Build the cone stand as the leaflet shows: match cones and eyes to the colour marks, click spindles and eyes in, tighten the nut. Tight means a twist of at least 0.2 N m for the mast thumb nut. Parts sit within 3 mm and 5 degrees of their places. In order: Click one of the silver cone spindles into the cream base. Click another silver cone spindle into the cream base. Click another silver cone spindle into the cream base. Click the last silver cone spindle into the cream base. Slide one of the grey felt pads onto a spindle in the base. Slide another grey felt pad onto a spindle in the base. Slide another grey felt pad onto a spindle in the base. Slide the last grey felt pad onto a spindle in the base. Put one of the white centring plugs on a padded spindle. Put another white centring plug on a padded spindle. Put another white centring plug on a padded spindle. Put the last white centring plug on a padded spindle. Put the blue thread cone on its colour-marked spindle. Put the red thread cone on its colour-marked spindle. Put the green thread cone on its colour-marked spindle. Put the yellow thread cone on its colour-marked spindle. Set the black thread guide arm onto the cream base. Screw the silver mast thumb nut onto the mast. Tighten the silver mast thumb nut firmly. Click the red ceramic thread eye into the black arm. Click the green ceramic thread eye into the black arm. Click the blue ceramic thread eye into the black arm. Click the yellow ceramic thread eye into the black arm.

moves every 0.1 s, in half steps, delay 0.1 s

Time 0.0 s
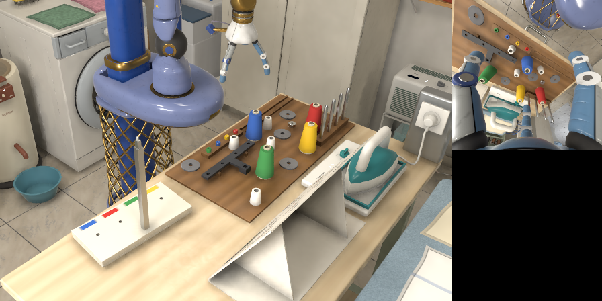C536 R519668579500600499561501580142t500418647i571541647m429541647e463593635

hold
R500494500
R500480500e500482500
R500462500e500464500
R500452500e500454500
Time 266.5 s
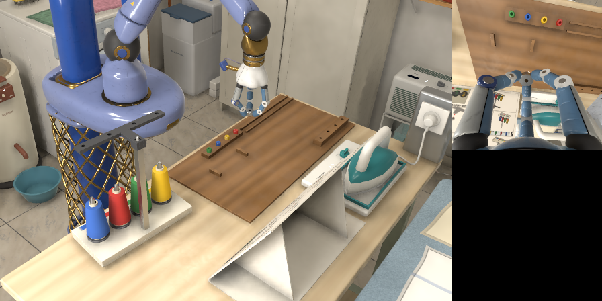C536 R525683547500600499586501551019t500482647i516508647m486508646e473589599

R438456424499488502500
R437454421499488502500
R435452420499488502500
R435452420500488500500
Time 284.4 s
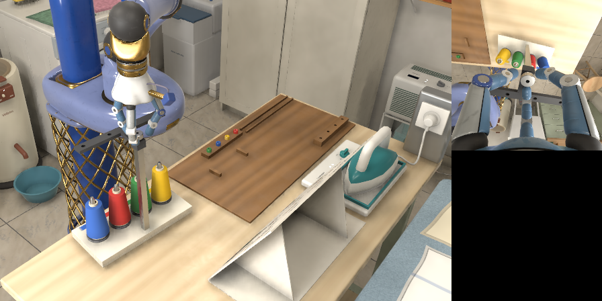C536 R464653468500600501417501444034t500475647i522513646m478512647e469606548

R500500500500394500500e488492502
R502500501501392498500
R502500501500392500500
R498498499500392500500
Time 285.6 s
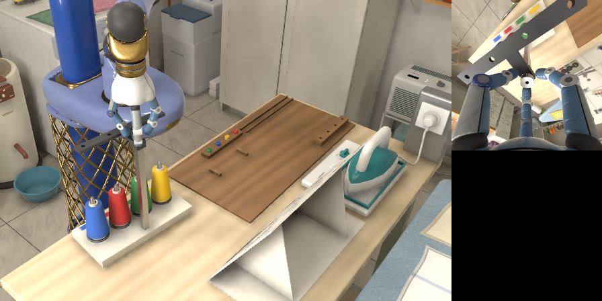C536 R462653471499600500598501480034t500475647i522513646m478512647e459599550

R500500500500392500500
R500500500500390500500
R499498502500394500500
R499498502500400500500
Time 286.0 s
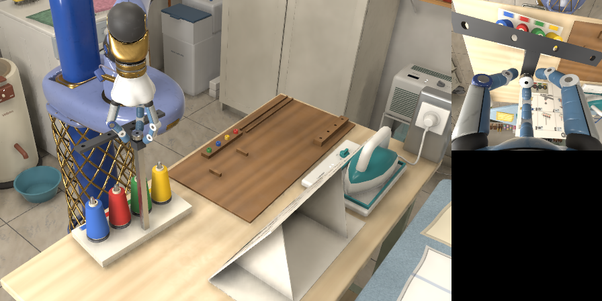C536 R461653470499600499583501556034t500475647i522513646m478512647e456598549

R500498500500436500500
R500500500500474500500
hold
Rt500503500i498499500m503499500
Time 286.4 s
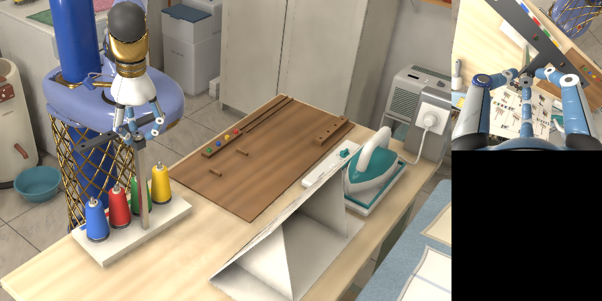C536 R460653469500600499556501583034t500475647i522513646m478512647e454597549

Rt500505500i496498500m505497500
Rt500505500
Rt500505500i496498500m505497500
Rt500501500i496497500m505497500
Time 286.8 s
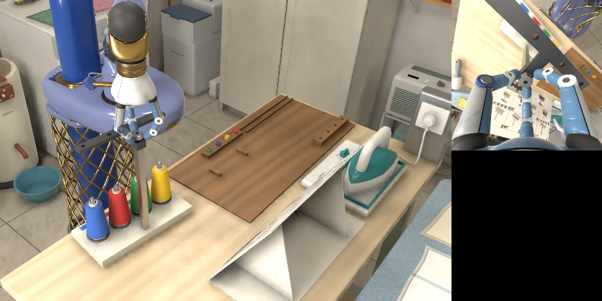C536 R460653469500600499556501583026t500479647i518511646m482510647e454597549

Rm505497500
R500500500500508500500i496497500m500500499
R498500499500544500500i496498500
R498500499500584500500t500503499i499500499m504498498e519506501
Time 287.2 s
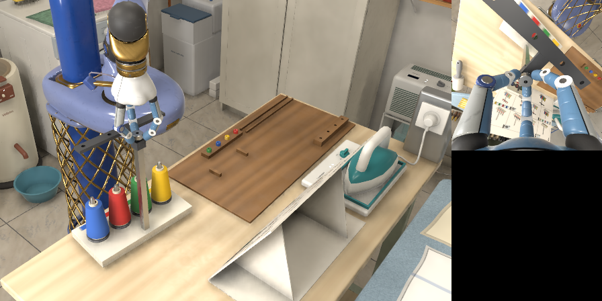C536 R460653470500600499560501580022t500479647i515509647m484510647e454597549

R500500500500604500500t500506498i495497497m509494497
R501498498499606502500t500509496i490495494m514491494
R498498499500608500500t500511496i488494494m514490493
R498498499500610500500i488494494
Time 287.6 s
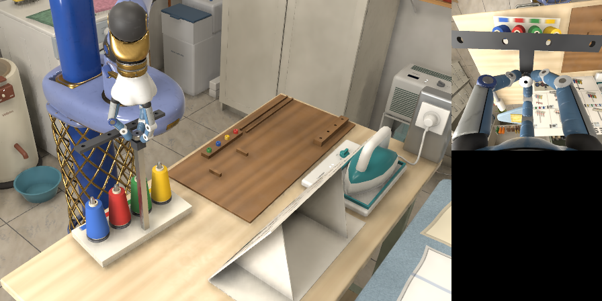C536 R462653470499600499598501518019t500481646i515508646m486511647e457598550

R497498501500608500500t500509496m512489493
R497500501500608500500
R497500501500608500500m512488493e520512499
R497498501500608500500
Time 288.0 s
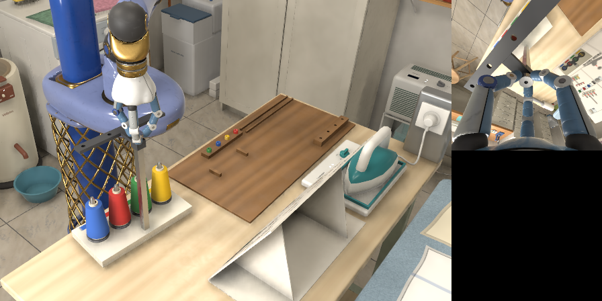C536 R463653471499600500583501444019t500482646i514508646m486511647e460599550

R497498501502610501500
R497498501500610500500
R497498501500608500500
R497498503500608500500e520512497
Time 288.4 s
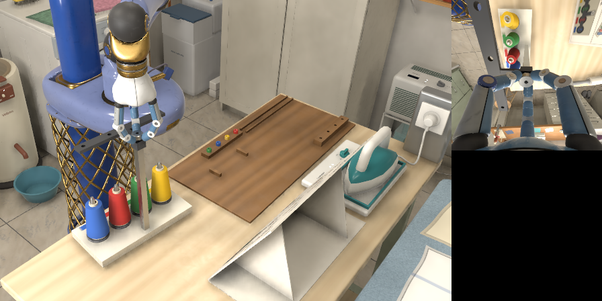C536 R464653469499600501518501402019t500482646i515508646m486511647e463602549

R497500503500608500500
R499500504500608500500
R499500504500608500500i487495494m512487492
R499500504500608500500
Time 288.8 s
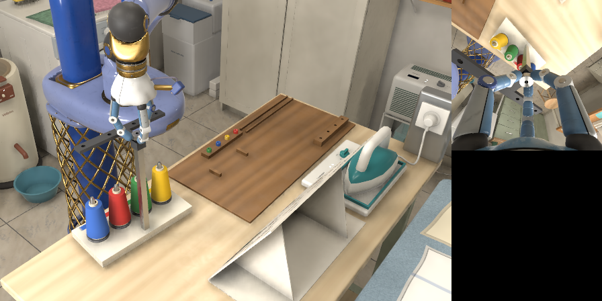C536 R464653468500600501443501418019t500482646i515507646m487511647e467604549

R499498502500608500500e515516495
R499498502501608498500
R501498503501608498500
R501498503500608500500e517516496
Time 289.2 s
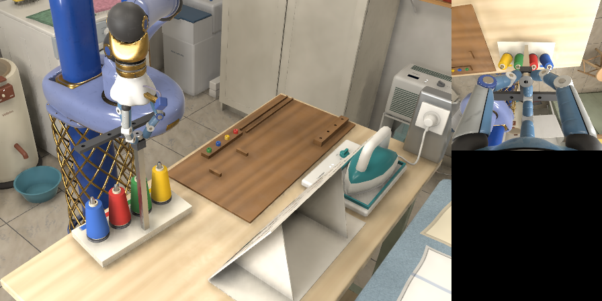C536 R463653467501600501402501483019t500481646i515507646m487510647e470607548

R501498503500606500500
R503498503500608500500
R503498503500610500500
R503498503500608500500e513518494
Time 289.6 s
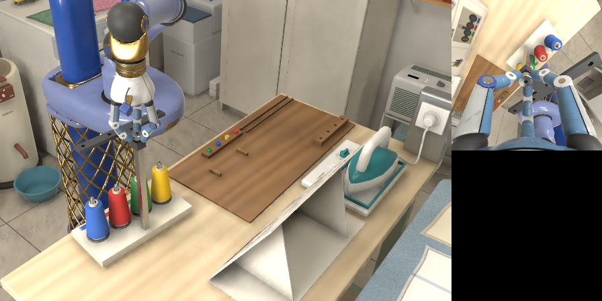C536 R461653467501600499418501557019t500481646i515507646m487510647e473610547

R502498501500608500500
R502498501500602500500
R502498501500564500500
hold
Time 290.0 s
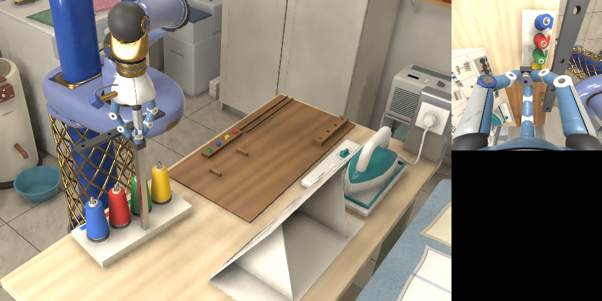C536 R460653468500600499477501597019t500481646i514507646m486510647e475613546

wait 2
Rt500505498i494498497m506493496
Rt500499500i499500500m501500500
Ri501500500m499500500
Rt500498500i501501500m499501500
Rt500498500i501501500m498501500
Rt500497500i502501500m497501500
Rt500496500i505504500m493502500
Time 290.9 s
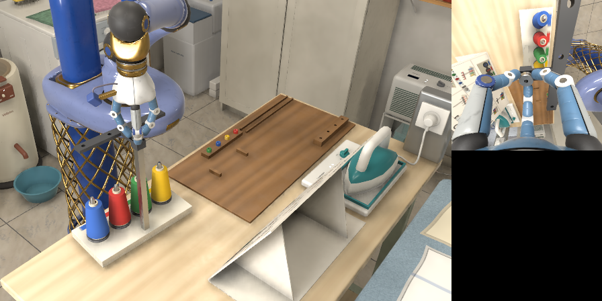C536 R461653468500600499481501598023t500479647i517508647m485512647e475614546

hold
Rm496501500
hold
Rm499499499
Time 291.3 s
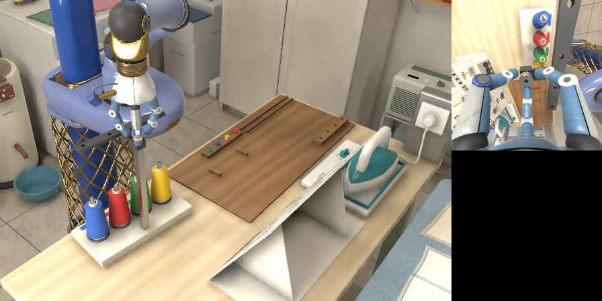C536 R461653468500600499481501598034t500475647i521512647m479513647e475614546

hold
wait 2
R498502499500494500500
R498502499500458500500
R500500500500418500500e497492503
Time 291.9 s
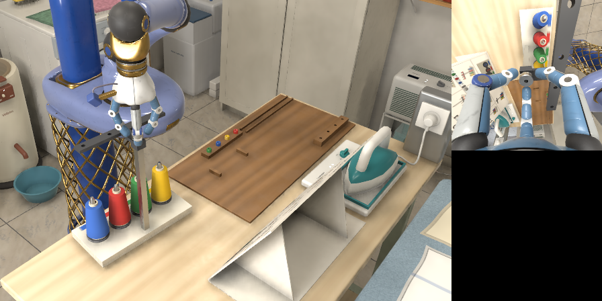C536 R461653468500600499479501598034t500475647i522512647m478512646e475614546

R500498500500396500500
R500500500500392500500
R500500500500392500500
R500498500500394500500e490486504
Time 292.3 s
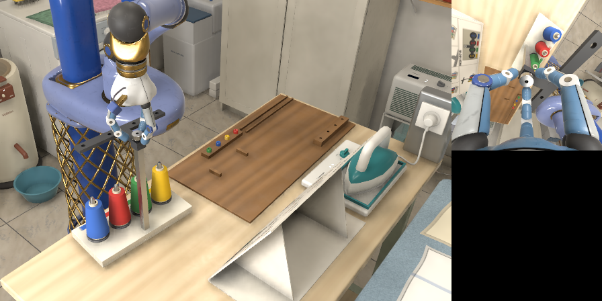C536 R462653467501600500423501563034t500475647i522512647m478512646e473611547

R502500501500392500500
R500500500500392500500
R500500500500392500500
R500498500500394500500e488490502
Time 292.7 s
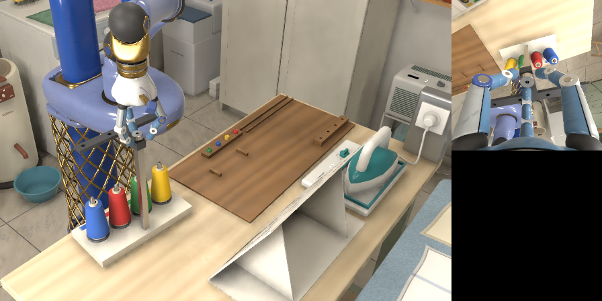C536 R463653467501600500400501490034t500475647i522512647m478512646e471608548

R500498500500394500500
R499498502500392500500
R499500502500390500500
R500500500500392500500
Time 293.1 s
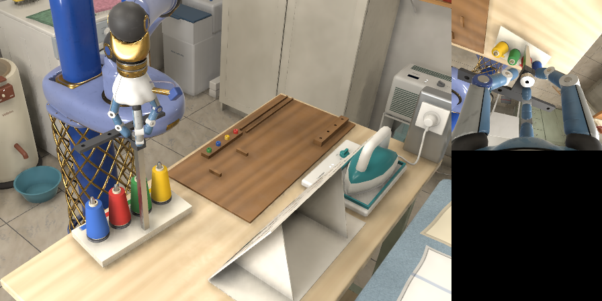C536 R464653468500600501436501423034t500475647i522512647m478512646e468605549

R500500500502394501500e487492499
R500498500500394500500
R500500500500390500500
R500500500500390500500
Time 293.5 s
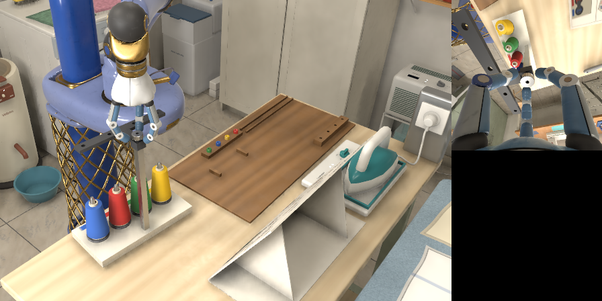C536 R464653470499600501509501400034t500475647i522512647m478512646e465602549

R498500499500392500500e486494497
R501500498500392500500
R500498500500394500500
R499498502500392500500
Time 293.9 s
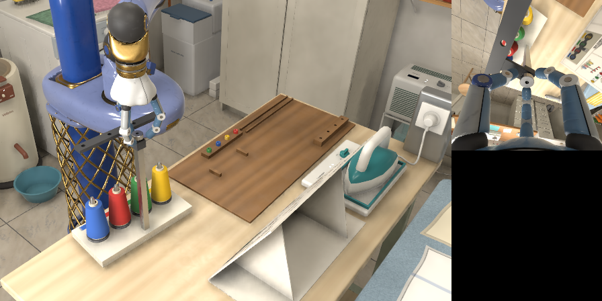C536 R463653470499600500577501436034t500475647i522512647m478512646e461601549

R497498501500394500500
R500498500500392500500
R500500500500392500500e490496498
R500500500500392500500
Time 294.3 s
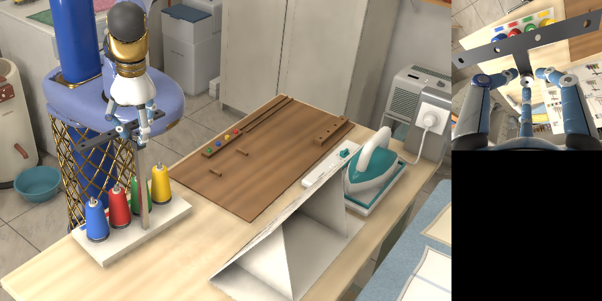C536 R461653470499600500600501509034t500475647i522512647m478512646e457599549

R503500499500392500500
R500498500500400500500
R498500499500436500500
R500500500500474500500
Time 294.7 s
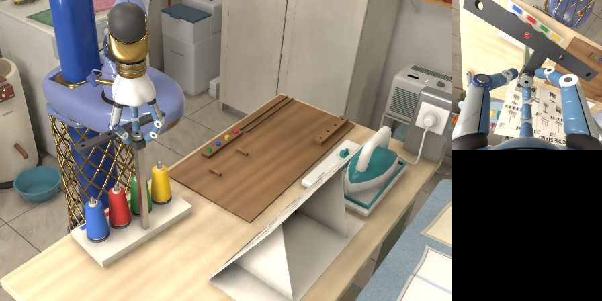C536 R460653469500600499566501575034t500475647i522512647m478512646e455598549

hold
Rt500503500i497498500m502499500
Rt500505500i495497500m504498500
Rt500505500
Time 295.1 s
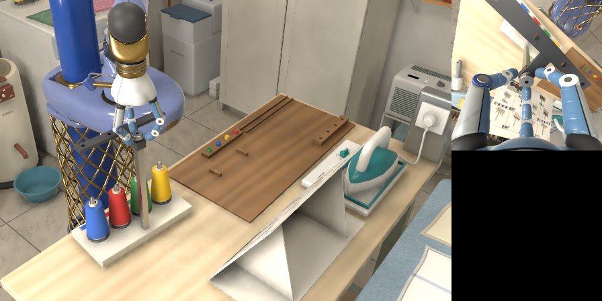C536 R460653469500600499557501582034t500475647i522512647m478512646e454598549

Rt500505500i495497500m504498500
Rt500505500i495497500m504498500
Rt500505500i495497500m504498500
R500500500500506500500t500500499i499500499m504498500
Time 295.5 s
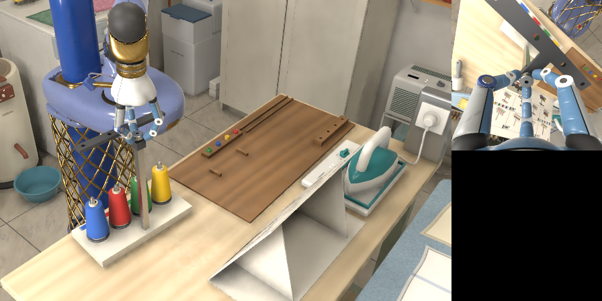C536 R460653469500600499557501582023t500481647i517509647m483510647e454598549

R500500500500540500500t500504498i495497497m504498498
R500500500500578500500t500507496i490494494m508495495
R500500500500598500500t500512495i485492492m511493493
R500500500500602500500m511492494e520506504
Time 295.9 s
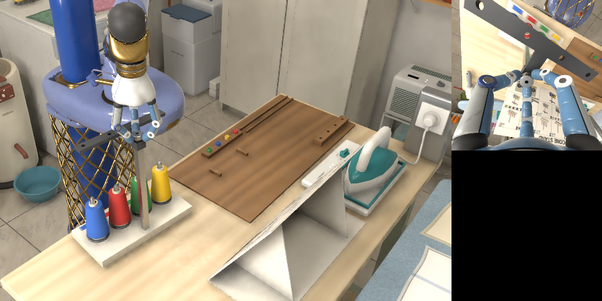C536 R461653470499600499577501563021t500482647i516508647m484510646e455598549

R500500500500604500500t500510496i485493493
R502498501499602502500
R502498501500602500500
R500498500500602500500
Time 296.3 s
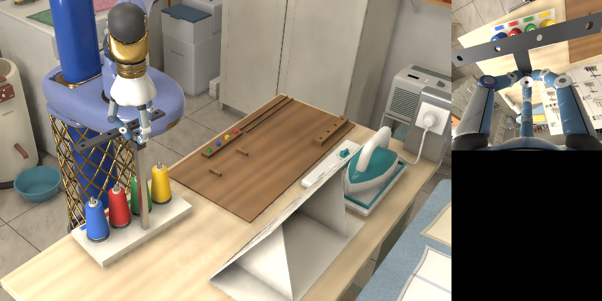C536 R462653470499600500600501494019t500483646i516508647m485509646e459599549

R500498500500602500500
R500500500500602500500e520512499
R500500500500602500500
R500498500500602500500
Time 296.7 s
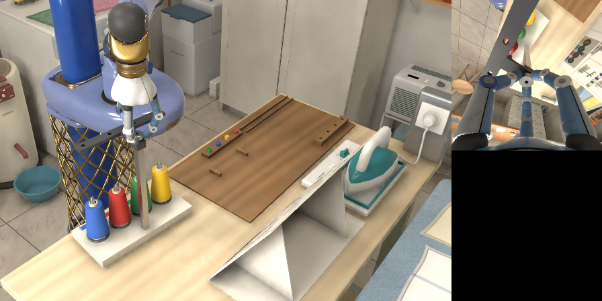C536 R463653470499600501576501435019t500482647i515508647m484509646e462601549

R500498500500602500500
R500498500500602500500
R499498502500604500500
R499500502500594500500e520512499
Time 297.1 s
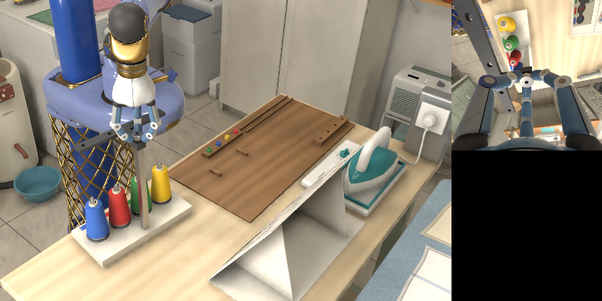C536 R464653469499600502502502400019t500483647i515508647m484509646e465603549

R499498502500560500500
R499498502500524500500
Rt500508496i488493494m509493495
Rt500507497i490494495m507495496
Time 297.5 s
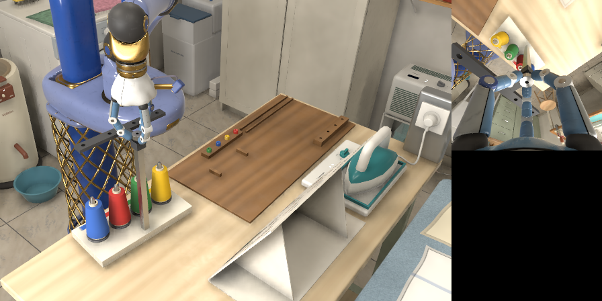C536 R464653468500600501458501409019t500483646i515509647m484509646e467604549

Rt500510496i486492493m511492494
Rt500517491i477487485m520487487
R499498502500502500500t500524485i469482476m529482478
R499498502500520500500i468482476
R498498499500542500500t500521488i471484479m526484481
